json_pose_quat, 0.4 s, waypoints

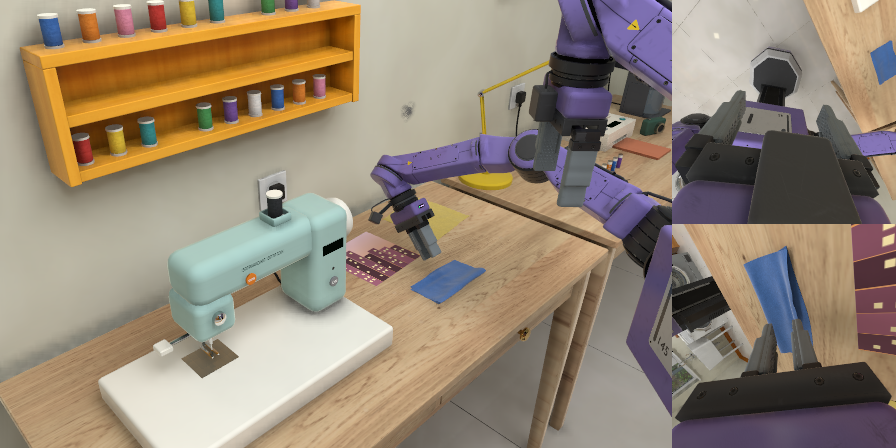R 423 -530 820, -46 45 -77, 47 -61 -64, 22. L 358 -28 1245, 0 0 -100, 0 -100 0, 94. Camera 625 651 1556, 2 -87 -49, -100 -2 0
{"right": {"position": [0.423, -0.530, 0.820], "rotation": [0.308, -0.884, -0.317, 0.151], "gripper": 0.022}, "left": {"position": [0.358, -0.028, 1.245], "rotation": [0.001, 1.000, 0.000, 0.001], "gripper": 0.094}}

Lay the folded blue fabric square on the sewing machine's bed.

{"right": {"position": [0.428, -0.512, 0.827], "rotation": [0.099, -0.980, -0.156, 0.069], "gripper": 0.032}, "left": {"rotation": [0.001, 1.000, 0.000, 0.002]}}
